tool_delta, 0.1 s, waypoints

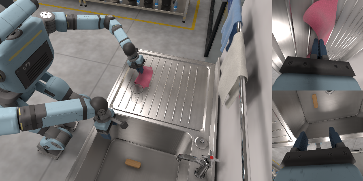R -116 806 447, 17 98 -5, -29 0 -96, 65. L 34 891 921, 42 90 -11, 87 -43 -23, 2. Camera 1831, 0 76 65, 100 0 0

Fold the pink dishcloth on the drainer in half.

R501500501500500500500 L494482502492500500503
